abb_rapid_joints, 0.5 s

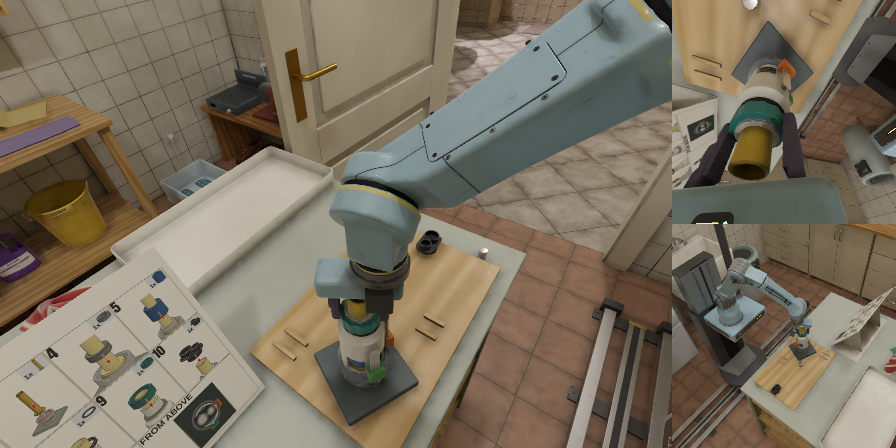R joints 10 33 27 102 -35 57 -111, 556 82 192, 0 0 -100, -85 -53 0, 53. Torso joints 556. Camera 411 306 603, 50 -54 -68, -79 -61 -9
MoveAbsJ [10.0,33.0,27.3,102.5,-34.7,57.3,-110.6], vmax, fine, tool0;
g_MoveTo 53.3;
Set_torso [555.5];

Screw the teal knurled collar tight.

MoveAbsJ [8.8,32.9,26.2,102.5,-34.0,57.2,-106.3], vmax, fine, tool0;
g_MoveTo 43.9;
